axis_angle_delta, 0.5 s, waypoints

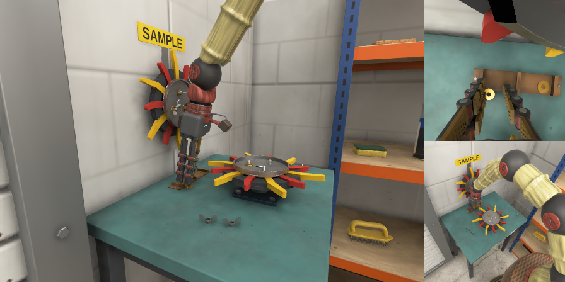R 735 -165 35, 21 -2 -98, 4 -100 3, 30. Base. Camera 430 372 260, 39 -90 -21, -92 -39 0

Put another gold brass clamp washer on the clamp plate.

position: -1.8 0.8 -0.4; rotation: 0.01 0.83 0.56 14.6
base: 0.0 0.0 0.0
